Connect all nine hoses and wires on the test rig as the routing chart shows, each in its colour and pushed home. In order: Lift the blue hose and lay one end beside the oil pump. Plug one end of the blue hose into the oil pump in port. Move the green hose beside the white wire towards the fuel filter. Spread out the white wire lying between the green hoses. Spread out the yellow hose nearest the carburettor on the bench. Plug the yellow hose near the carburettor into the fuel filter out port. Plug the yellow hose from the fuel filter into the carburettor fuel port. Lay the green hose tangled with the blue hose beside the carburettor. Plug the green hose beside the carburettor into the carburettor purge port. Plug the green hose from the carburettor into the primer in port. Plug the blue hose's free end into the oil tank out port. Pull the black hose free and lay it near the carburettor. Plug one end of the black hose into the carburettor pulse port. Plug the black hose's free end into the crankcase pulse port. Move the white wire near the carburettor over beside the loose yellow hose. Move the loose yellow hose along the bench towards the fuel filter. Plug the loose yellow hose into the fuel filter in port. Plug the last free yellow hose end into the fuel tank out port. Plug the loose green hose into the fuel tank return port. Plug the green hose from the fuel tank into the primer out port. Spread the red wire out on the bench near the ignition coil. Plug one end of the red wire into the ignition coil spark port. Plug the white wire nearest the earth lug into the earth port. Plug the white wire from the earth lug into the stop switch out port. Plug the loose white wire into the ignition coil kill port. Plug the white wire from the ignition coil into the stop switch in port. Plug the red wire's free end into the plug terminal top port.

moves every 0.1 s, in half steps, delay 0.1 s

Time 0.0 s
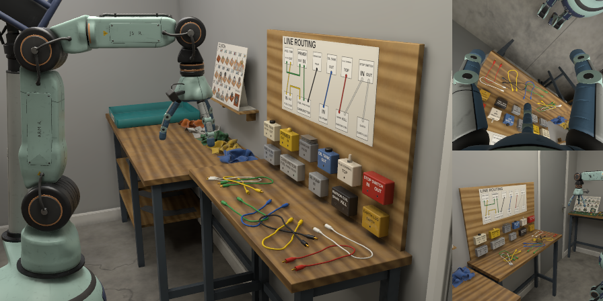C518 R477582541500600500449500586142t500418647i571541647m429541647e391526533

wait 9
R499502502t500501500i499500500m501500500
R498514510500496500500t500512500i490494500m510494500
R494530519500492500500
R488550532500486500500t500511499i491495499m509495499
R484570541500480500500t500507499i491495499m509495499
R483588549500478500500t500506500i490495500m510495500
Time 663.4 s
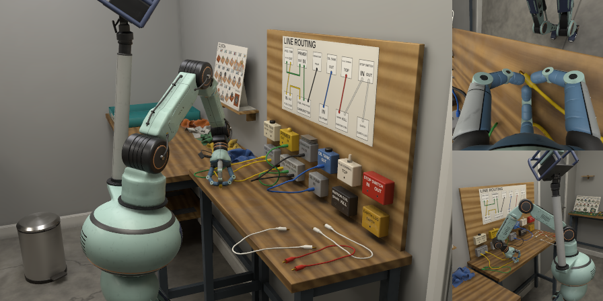C518 R488679702499576435502565576013t500487632i514505632m487506632e469565691

Rt500501499i496500499m503500499
Rt500503497i493498495m507498495
Rt500506495i489496492m511496492
Rt500506496i488496492m511496492
Ri488496492
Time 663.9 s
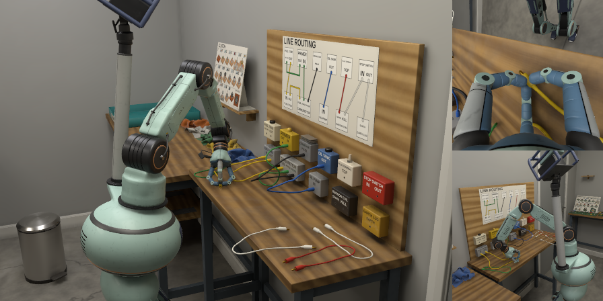C518 R488679702499576434502566575008t500491629i513504632m488504632e469565691

Rt500503499i488496491
R500502500498500500500t500502500i487496491m512496491
R500502500492500500500
R500500500484500500500t500501501i487497491
R500498500479500501500
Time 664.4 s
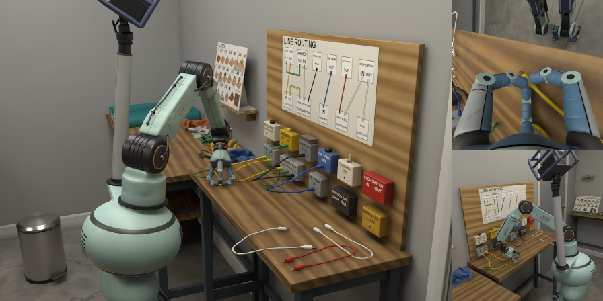C518 R488679702499573432502568573007t500492629i513504632m488504632e469566692

R500498500477500501500
R500498502475500500500m513497491
R500496502477500501500
R501492502
R502486500496500499500i487497490
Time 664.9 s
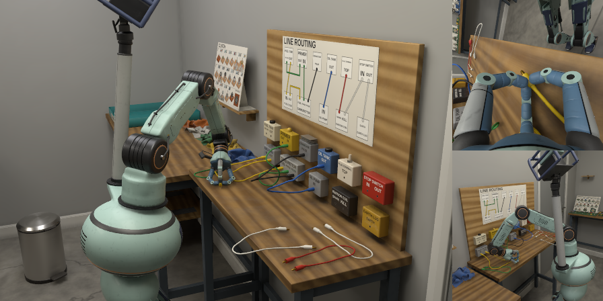C518 R488678702498558418501582558007t500492629i512504632m488504632e470576699

R499480498502500499500
R499476498506500499500
R499476498508500500500m514497490
R500480498508500500500t500501501i486497490
R500484500
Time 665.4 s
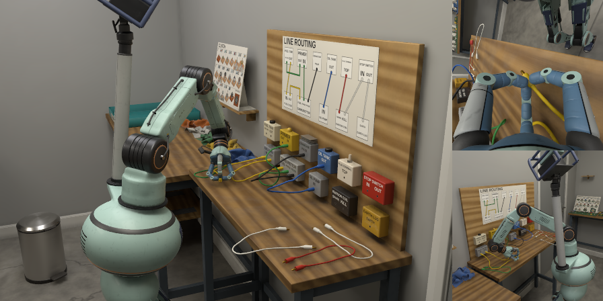C518 R488673702498561421502579561007t500492629i512504632m488504632e469571696

R500490500502500500500m514498490
R500496500
Rt500500501
hold
Ri486497490
R502500500
R507494504500494500500
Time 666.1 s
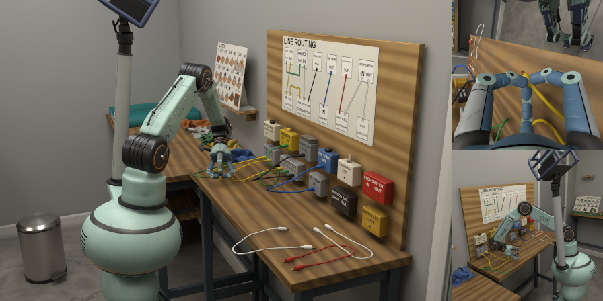C518 R488670702498563422502578563007t500492630i512505632m488505632e468568694

R515488506498486500500
R524480510498478500500m515498489
R534472514498470500500i486497489
R543464519498462500500
R548462522496456499500t500500501m514498490
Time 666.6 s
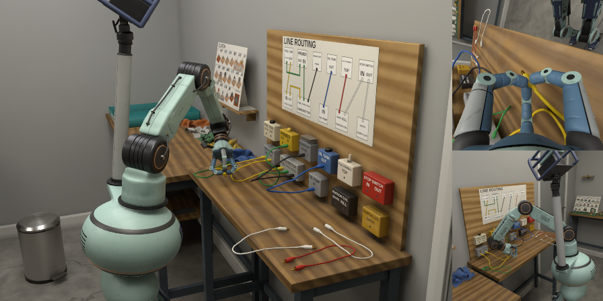C518 R493667703508562422494579562007t500492630i513505632m488505632e467567694

R549464526496452499500
R550466533499450498500
R549468536499450498500
R546470538499450498500m515498489
R544476539499452498500
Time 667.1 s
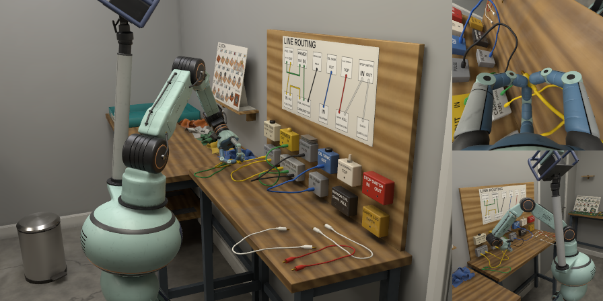C518 R507657711540560431470580552007t500491631i513505632m488505632e462561692

R543478543500452498500i485498490
R539480544500450500500
R533480543500450500500
R531482542500450498500m513496489
R529484542500450498500
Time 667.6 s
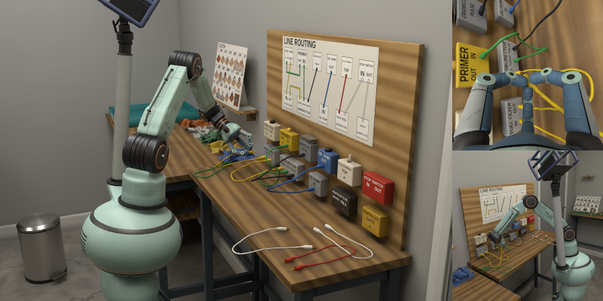C518 R520651723567559455451581533008t500491631i513504632m489507632e460556688

R525486541500450500500
R521488542500450500500i485499489m513495489
R519488542500450498500
R517484541501452496500m513495490
R511482540503452495500i485499490
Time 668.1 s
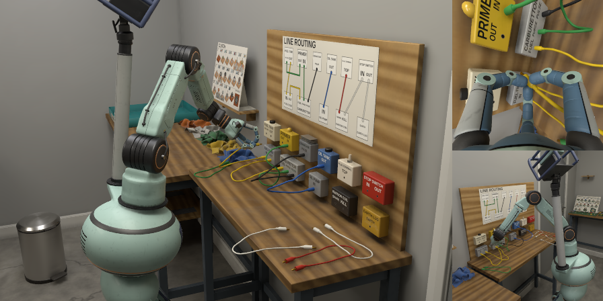C518 R527647736581558489442581507008t500491631i513505632m489507632e459550681

R505482538503454495500m513494490
R510488533502462492500
R519496531502470492500
R525504523503482497500
R524508512i484500490
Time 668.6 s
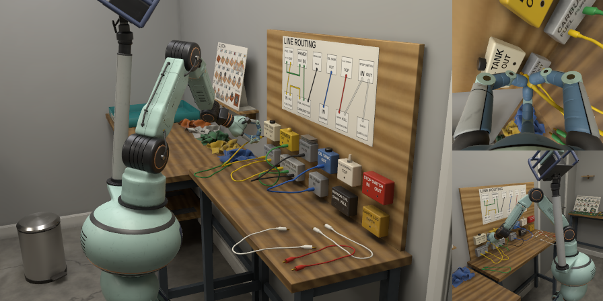C518 R531642748581553524450585484008t500491631i512504632m488507632e460547676

R515506506500498500500
hold
hold
Rm513493489
hold
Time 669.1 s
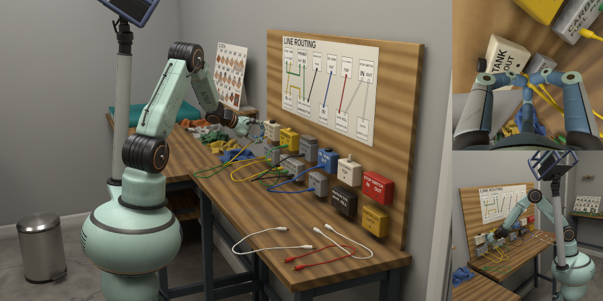C518 R534643750581552527450585483008t500491631i512505632m488507632e462548677

hold
hold
hold
R502500499i485500490
R508498500499502506500
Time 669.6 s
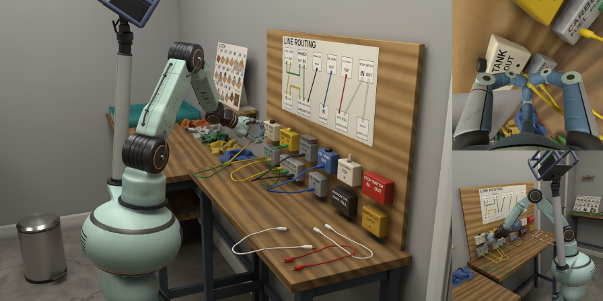C518 R534643750581552527450585483008t500491631i512505632m488507632e462548677

R514494503498504510500
R516494504497506512500
R516496504497506512500
R509498504498504508500
R505500503
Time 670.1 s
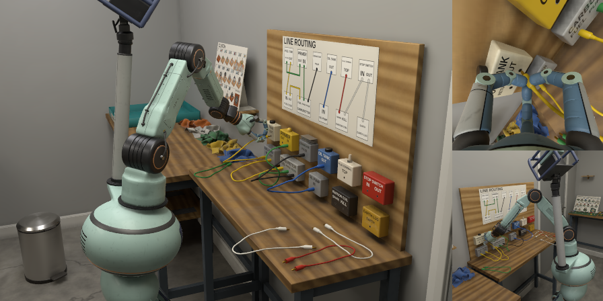C518 R538643750577559523443581484008t500490631i511506632m487506632e463548676

R503502503i486498491
R503504505i487496491
R503502505m515497489
R505502503i488495491
R506500501501498496500m516498489
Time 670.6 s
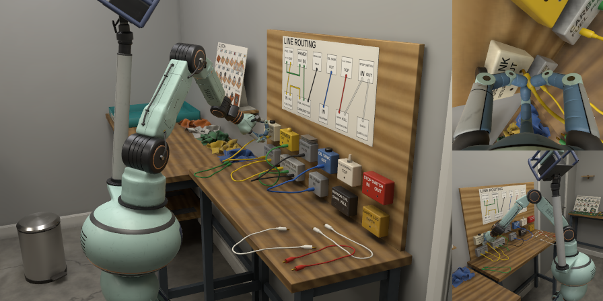C518 R538643751577560522442580484008t500491631i510509632m486504632e464549677

R507496498501498494500
R507494498501498494500i489494491
R507496498501500494500m515498490
R507496498i488494491
Rm515499490
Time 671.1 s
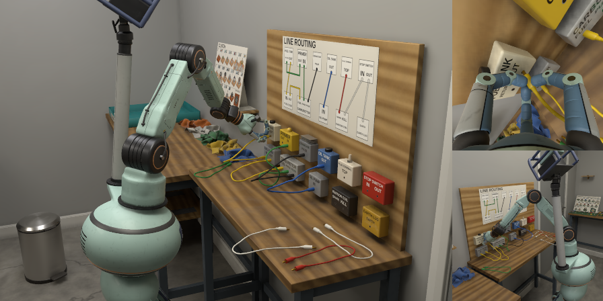C518 R539642751579557524446582484008t500491631i511509632m487504631e464549677

R506498499500500498500i488493491
Rm516499490
Ri489493491
hold
hold
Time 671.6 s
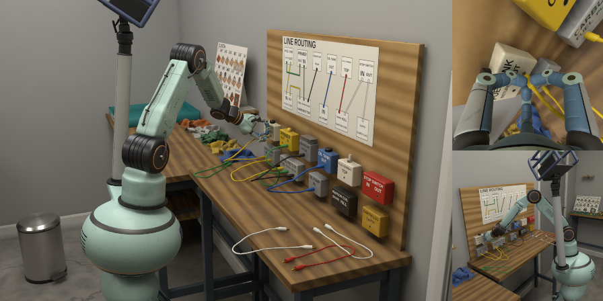C518 R539642751579556524446583484008t500491631i512507632m487505631e464549677

hold
Rm515499490
R502500499500500498500t500504497i483492487m519497486
R502500499502500492500t500511492i477488479m525493478
R504500499503500488500t499512491i476487477m527492476
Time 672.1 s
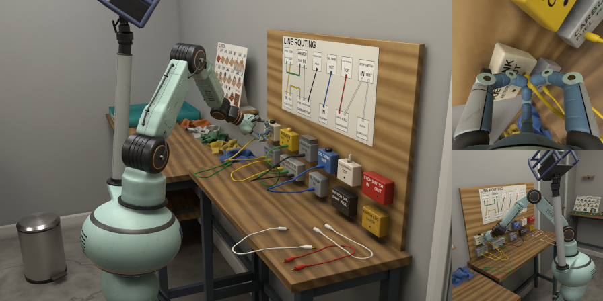C518 R540642751580555524447583484008t500491631i512507632m488505631e464549677

R504500501505498487500i475487476
R504500501506498485500t499510493
R504500501504498483500i474487474m527491475
R504500501504498484500t499508495
R504498501505498487500
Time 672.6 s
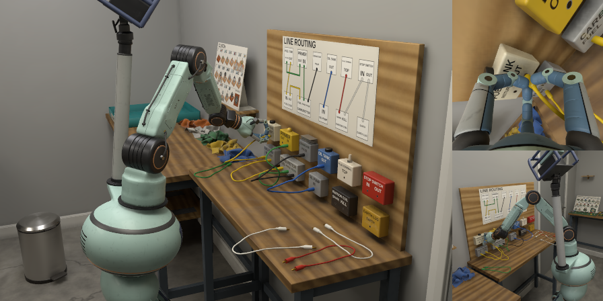C518 R540642751585545527457589486007t500494629i513507632m488506631e464551679

R505498503504500491500
R507500504i475487475
R509500504
R511500505
R512502503i474487474
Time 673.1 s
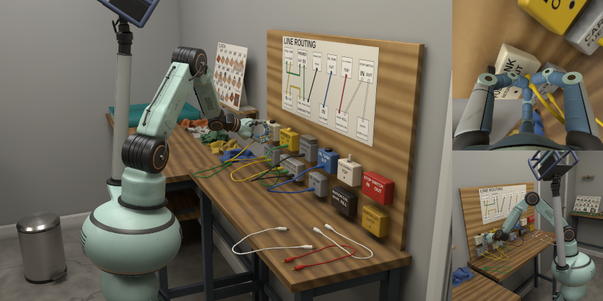C518 R540642752588538529464593488007t500494629i513507632m488506631e465552681

R512500501
R514496501t499507496
R514496503
R511496505
R509496504m527491474
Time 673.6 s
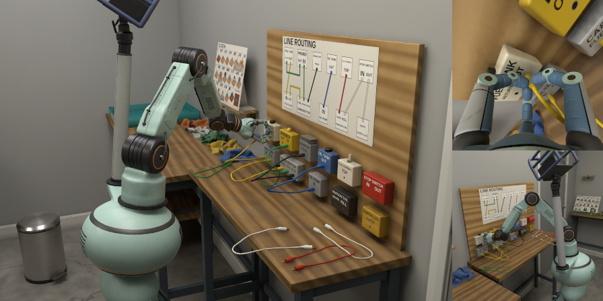C518 R541642752588538529464593488007t500494629i513507632m488506631e465553681

R509498504
R511498505m527492474
R512500503
Rt499506497m527492475
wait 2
R502500500i474487473
